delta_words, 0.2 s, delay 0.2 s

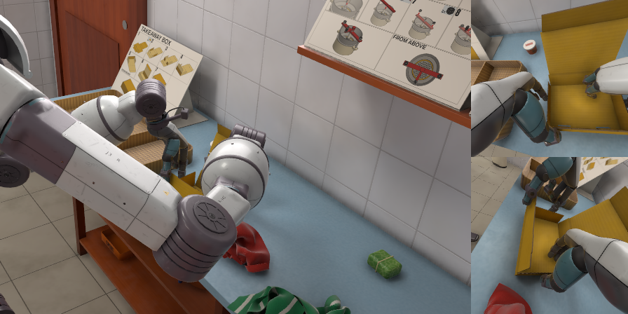R 38 860 1183, 9 97 -23, -32 25 91, 50, tips 25 34 153, 29 104 155, 6 103 155. L -111 823 1277, 4 90 -44, -33 -40 -85, 53, tips 21 -8 153, 21 -109 154, 9 -54 84. Base. Camera 893, 4 50 86, 100 -8 0

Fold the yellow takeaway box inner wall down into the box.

R left 1 down 9 near 1 tipnear 1 open 2t500503500i500508500m500500500 L right 27 down 6 away 28 tipaway 5 tipright 3 close 13t500498500i501502500m500500505 B500500500
